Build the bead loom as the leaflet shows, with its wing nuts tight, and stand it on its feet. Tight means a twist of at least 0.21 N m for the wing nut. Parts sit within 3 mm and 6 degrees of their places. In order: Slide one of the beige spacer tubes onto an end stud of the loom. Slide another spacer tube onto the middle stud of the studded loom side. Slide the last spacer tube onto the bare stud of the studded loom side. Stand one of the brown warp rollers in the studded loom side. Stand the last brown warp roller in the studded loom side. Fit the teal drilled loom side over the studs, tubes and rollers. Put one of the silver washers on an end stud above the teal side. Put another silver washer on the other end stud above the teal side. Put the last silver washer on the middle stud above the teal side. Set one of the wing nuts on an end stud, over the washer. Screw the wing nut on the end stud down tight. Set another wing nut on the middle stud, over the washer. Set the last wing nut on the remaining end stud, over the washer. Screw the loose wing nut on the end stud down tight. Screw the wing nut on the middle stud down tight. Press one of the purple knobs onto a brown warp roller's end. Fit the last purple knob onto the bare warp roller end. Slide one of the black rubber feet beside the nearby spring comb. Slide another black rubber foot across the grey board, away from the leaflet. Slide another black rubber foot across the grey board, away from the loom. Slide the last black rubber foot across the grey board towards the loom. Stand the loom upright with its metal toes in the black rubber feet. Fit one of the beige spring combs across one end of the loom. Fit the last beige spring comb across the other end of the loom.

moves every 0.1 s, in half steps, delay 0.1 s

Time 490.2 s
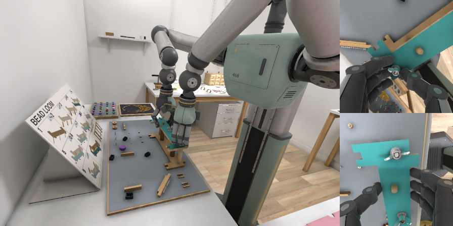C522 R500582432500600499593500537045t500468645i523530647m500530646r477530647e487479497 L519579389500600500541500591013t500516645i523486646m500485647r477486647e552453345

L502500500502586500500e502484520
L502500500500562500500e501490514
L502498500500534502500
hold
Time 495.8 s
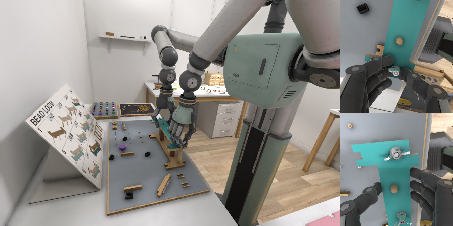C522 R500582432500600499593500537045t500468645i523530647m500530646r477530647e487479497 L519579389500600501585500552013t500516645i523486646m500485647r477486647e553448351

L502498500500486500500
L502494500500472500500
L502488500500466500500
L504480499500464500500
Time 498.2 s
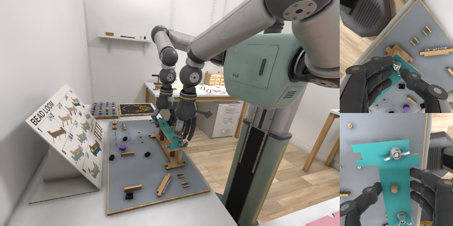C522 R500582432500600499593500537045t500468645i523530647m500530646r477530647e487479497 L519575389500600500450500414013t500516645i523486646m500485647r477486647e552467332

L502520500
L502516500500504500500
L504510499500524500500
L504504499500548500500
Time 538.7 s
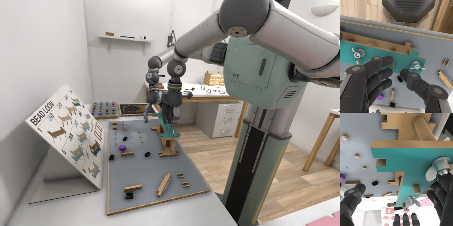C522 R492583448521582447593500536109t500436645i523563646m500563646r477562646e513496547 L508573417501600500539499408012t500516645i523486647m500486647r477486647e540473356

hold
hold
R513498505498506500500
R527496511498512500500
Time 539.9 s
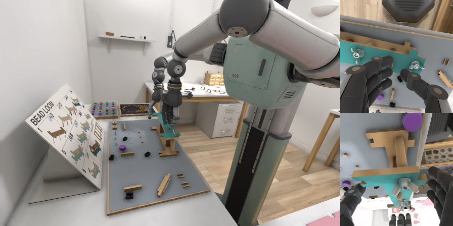C522 R495583460515581444597500526108t500436645i523562647m500562646r477562646e527500556 L508573417501600500538499408012t500516645i523486647m500486647r477486647e540473356

R492498537
R490496539
R489496527
R489498515
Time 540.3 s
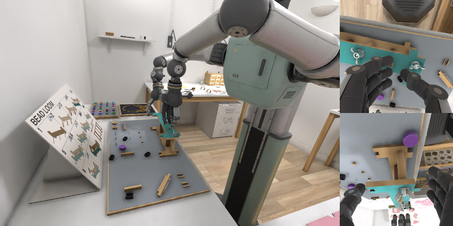C522 R492583469515581444597501526108t500436645i523562647m500562646r477562646e533501559 L508573417501600499538499408012t500516645i523486647m500486647r477486647e540473356

hold
hold
hold
R502498500
Rt500503500i500498500m500497500r500498500
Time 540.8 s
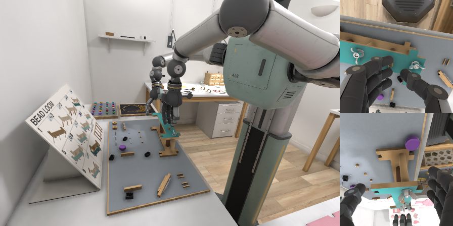C522 R491583469515582444596500526108t500436645i523562647m500562646r477562646e532500559 L508573417501600500538499408012t500516645i523486647m500486647r477486647e540473356

Rt500506500i500495500m500494500r500494500
R502500500t500509500i500492500m500491500r500491500
Rt500511500i500490500m500489500r500489500
Ri500489500m500489500r500489500
R502498498t500506500i500495500m500494500r500494500
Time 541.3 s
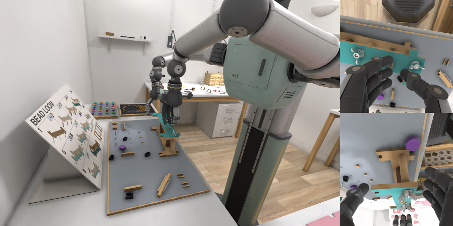C522 R491583469515582444596500526089t500446645i523553647m500552646r477552646e532500559 L508573417501600500538499408012t500516645i523486647m500486647r477486647e540473356

Rt500505500i500495500m500495500r500494500
Rt500499500i500499500m500499500r500499500
Rt500499500i500496500m500496500r500496500
Rt500504500i500494500m500493500r500492500
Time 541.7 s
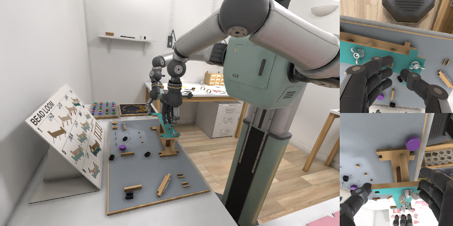C522 R491583469515582444596500526081t500448645i523547647m500546646r477548646e532500559 L508573417501600499538499408012t500516645i523486647m500486647r477486647e540473356

Rt500508500i500493500m500492500r500491500
Rt500509500i500493500m500493500r500490500
Rt500508500i500495500m500494500r500490500
R500500498
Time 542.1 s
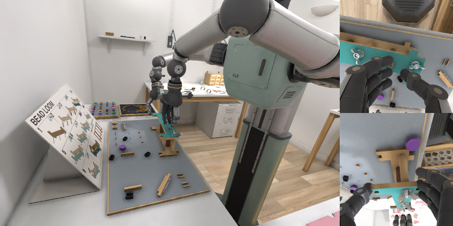C522 R491583469515581444596500526072t500451645i523540647m500541646r477546647e532500559 L508573417501600499538499408012t500516645i523486647m500486647r477486647e540473356

Rt500505500
Rt500503500m500497500
R499500496t500502500r500491500
Rt500502500m500498500r500492500
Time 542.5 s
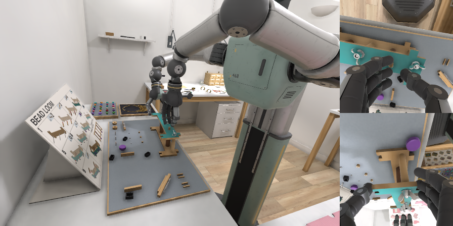C522 R490583469515581444596500526072t500451645i523538647m500540646r477546647e532500559 L508573417501600499538499408012t500516645i523486647m500486647r477486647e540473356

Rt500502500i500501500
hold
Rr500493500
Rt500502501
hold
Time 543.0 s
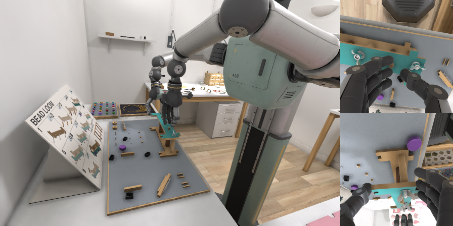C522 R490583469515581444596500526074t500449645i523539647m500540646r477545647e531500558 L508573417501600500538499408012t500516645i523486647m500486647r477486647e540473356

Rm500499500
Rt500503500i500501500
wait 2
R504500491
R504502481500498502500
R504502471500496500500r500494500
R502500463500496500500
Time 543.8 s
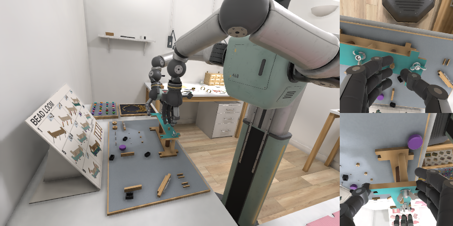C522 R490583467516582444596500528075t500448645i523539647m500541646r477545647e530500558 L508572418501600499538499408012t500516645i523486647m500486647r477486647e540473356

R502500463500496502500
R503498465500496502500
R503498467
R503498469500498500500e469488482
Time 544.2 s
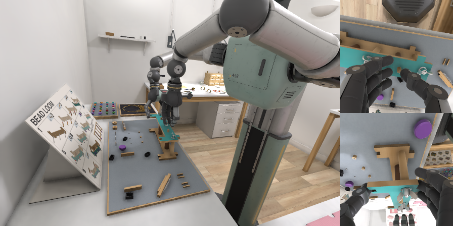C522 R490583459518582445595501531073t500449645i523539647m500540646r477545647e523499554 L508573417501600500538499408012t500516645i523486647m500486647r477486647e540473356

R501498469500496500500
R499498467500496500500
R503500467500496500500
R504498464500496500500
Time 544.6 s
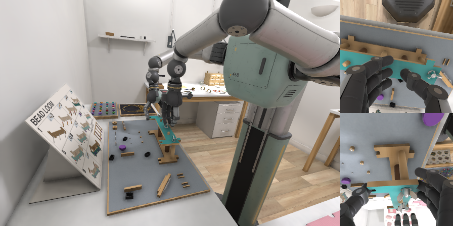C522 R490583452519581445594501534073t500449645i523539647m500539646r477544647e517497549 L508573417501600499538499408012t500516645i523486647m500486647r477486647e540473356

R505498468500496500500
R505498474
R505498485500498502500
R505498493
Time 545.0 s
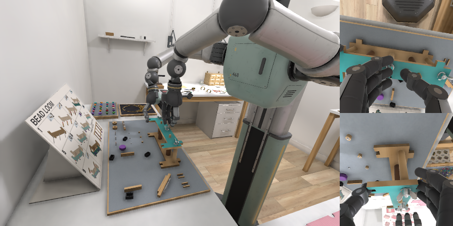C522 R490583448520581446593501536073t500448645i523539647m500539646r477544647e513497546 L508573417501600499538499408012t500516645i523486647m500486647r477486647e540473356

hold
hold
hold
hold
L498500500
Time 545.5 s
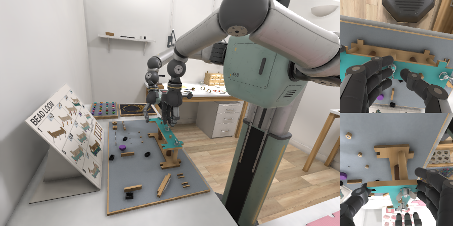C522 R490583447520582446593501536074t500448645i523539647m500539646r477544647e513497546 L508573417501600499538499408012t500516645i523486647m500486647r477486647e540473356

L492500502
L488500503
L488500503
L492500502
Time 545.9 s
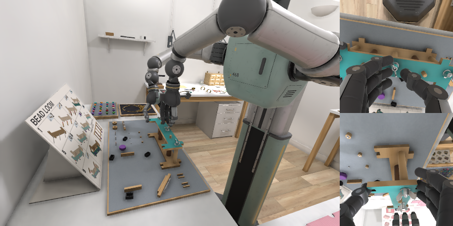C522 R490583447520582446593501536074t500448645i523539647m500539646r477544647e513497546 L506573418501600499538499408012t500516645i523486647m500486647r477486647e539473358

L496500501
L500506500
L502514500
L504518499
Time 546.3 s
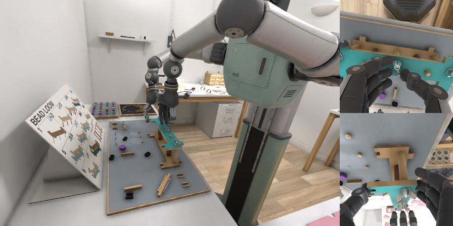C522 R490583447520582446593501536074t500448645i523539647m500540646r477544647e513497546 L505574418501600499538499408012t500516645i523486647m500486647r477486647e539474358

L504520499
L502516500
L502510498
hold
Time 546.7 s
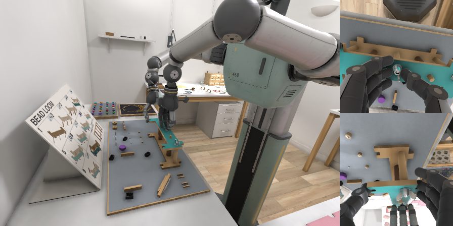C522 R490583447520582446593501536074t500448645i523539647m500540646r477544647e513497546 L505578418501600499538499408012t500516645i523486647m500486647r477486647e538476359

hold
L502500500
hold
L504500499500504500500
L504500499500522500500
L502500500500544500500
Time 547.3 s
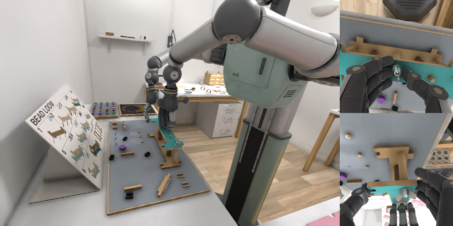C522 R490583447520581446593501536074t500448645i523539647m500540646r477544647e513497546 L505579418501600499535499407013t500516645i523486647m500486647r477486647e538477359

L502498500502570500500
L502498500502592500500e507472513
Re495492495 L502498498500602502500e508466519
L502498500500604502500e506470519
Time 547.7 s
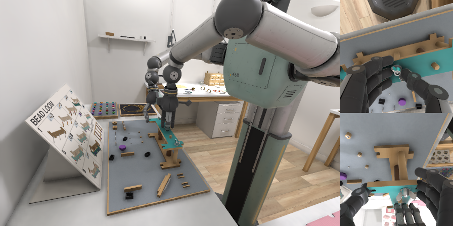C522 R490583447520582446593501536074t500448645i523539647m500540646r477544647e513497546 L505579418501600500489500401013t500516645i523486647m500486647r477486647e539473360

L502496500500602500500e506470519
L502498500500602500500e507472523
L502498500500604500500e509472523
L502498500500604500500e507478521
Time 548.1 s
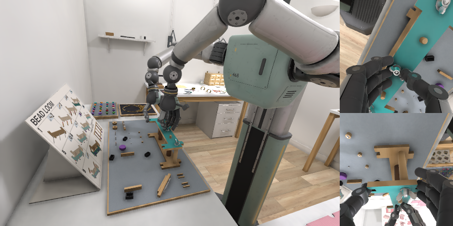C522 R490583447520582446593501536074t500448645i523539647m500540646r477544647e513496546 L505579418500600499417500445013t500516645i523486647m500486647r477486647e541465365

L502498500500602500500e503490512
L502498500500602500500e498500502
L502500500500604500500e499500504
L504500499500604500500e498502502
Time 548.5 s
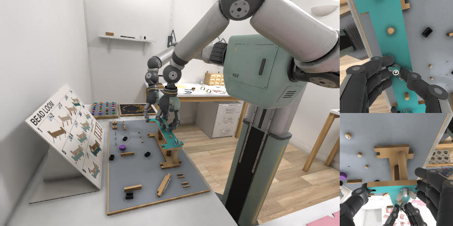C522 R490583447520581446593501536074t500448645i523539647m500540646r477544647e513495546 L505579418500600499402500519013t500516645i523486647m500485647r477486647e541463367

L504500499500602500500m500501500e500502502
L504498499500602500500e500502502
L502498498500602500500e500502500
L502498498500602500500e500498502
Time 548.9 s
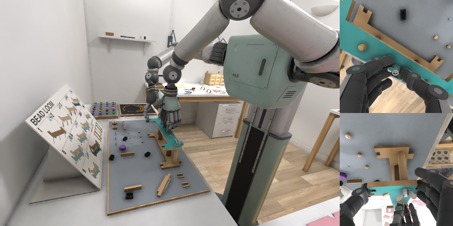C522 R490583447520581446593501536074t500448645i523539647m500540646r477544647e513496546 L505579418500600500443500582014t500516645i523486647m500485647r477486647e542463367

L502500498500604502500e498502500
L502500500500604502500e498500502
L502498500500604500500e499502504
L502498500500602500500e498504502
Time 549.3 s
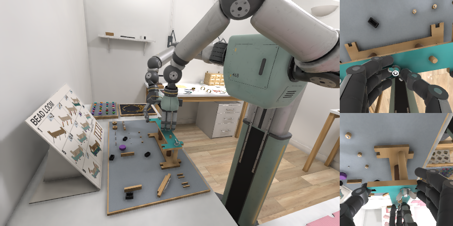C522 R490583447520582446593501536074t500448645i523539647m500540646r477544647e513495546 L505579418499600500517500599013t500516645i523486647m500485647r477486647e542462367

L500498500500602500500e501500506
L502498500500600500500
L502498502500582500500
R503500497500500500500 L502498502500558500500
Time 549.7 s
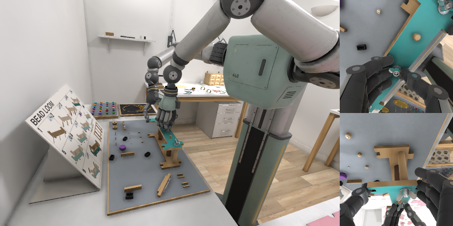C522 R490583447520582446593501536074t500448645i523539647m500540646r477544647e513496546 L505579418500600500574500567013t500516645i523486647m500486647r477486647e542461368

L502498500502532500500
hold
hold
hold
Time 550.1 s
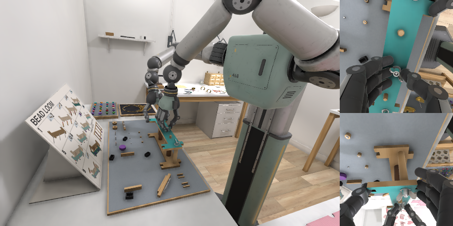C522 R490583447521581446593500536074t500448645i523539647m500540646r477544647e513496546 L505579418500600501590500544013t500516645i523486647m500486647r477486647e543459370

L504498499500486500500
L504494499500472500500
L502486500500466500500
L502478500500464500500
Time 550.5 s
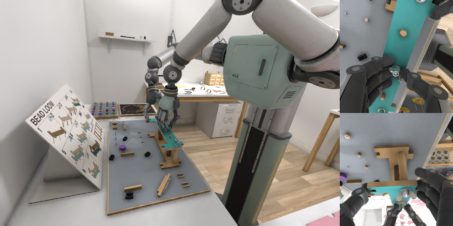C522 R490583447521581446593500536074t500448645i523539647m500540646r477544647e513496546 L505578418500600501585499553013t500516645i523486647m500486647r477486647e543459369

L502476500500454500500
L502478500498438500500
L502488500500416500500
L503496497500398500500
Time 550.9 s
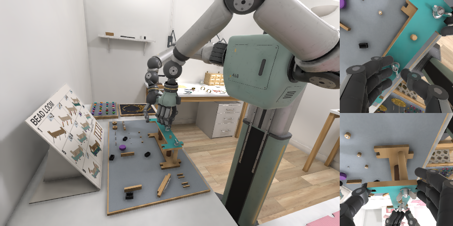C522 R490583447521581446593500536074t500448645i523539647m500540646r477544647e513496546 L505573419500600500554500584013t500516645i523486647m500486647r477486647e543461365

R502500500 L503500497500390500500
L502498500500386500500
L504498499500388500500
L504500499500388500500
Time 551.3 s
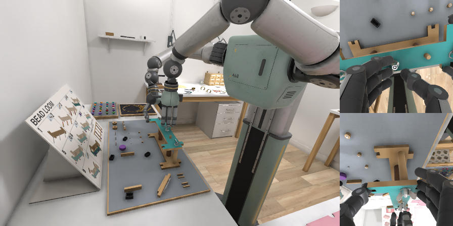C522 R490583447521581446593500536074t500448645i523539647m500540646r477544647e513496546 L505573418500600501485499599013t500516645i523486647m500486647r477486647e541466361

L502500500500390500500
L502498500500388500500
L502498500498388500500e494514501
L504498499500390500500e497500507
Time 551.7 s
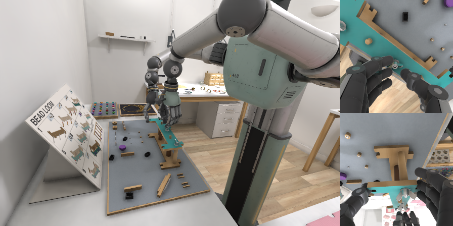C522 R490583447521581446593500536074t500448645i523539647m500540646r477544647e513496546 L505573418499600500411499545013t500516645i523486647m500486647r477486647e539474358

L504498499500390500500e501494506
L504500499500388500500e499504504
L502498500500386500500e499502504
L502500500500392500500e498504502
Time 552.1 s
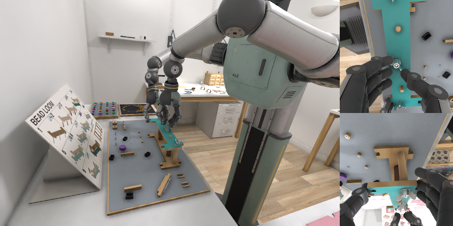C522 R490583447521581446593500536074t500448645i523539647m500540646r477544647e513496546 L505573418500600499403500474013t500516645i523486647m500486647r477486647e539474358

L504502499500414500500e496512501
L504504499500438500500e493528495
L502512498500466500500
L502520498
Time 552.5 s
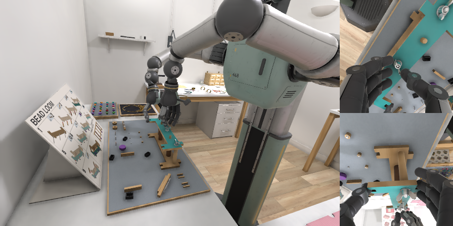C522 R490583447521581446593500536074t500448645i523539647m500540646r477544647e513495546 L505574418500600499442500419013t500516645i523486647m500486647r477486647e538478357

L502520500
L504518499500504500500
L504512499500524500500
L504504499500548500500
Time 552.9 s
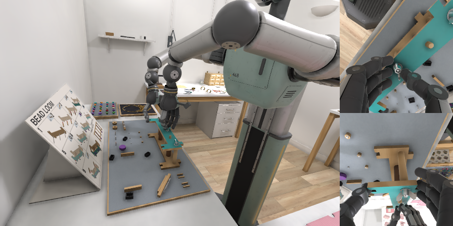C522 R490583447521581446593500536074t500448645i523539647m500540646r477544647e513495546 L505578418501600499443500418013t500516645i523486647m500486647r477486647e538480357

L502498500500576502500
L502498500500596500500
L504498499500606500500
L502498500502606500500e507468515
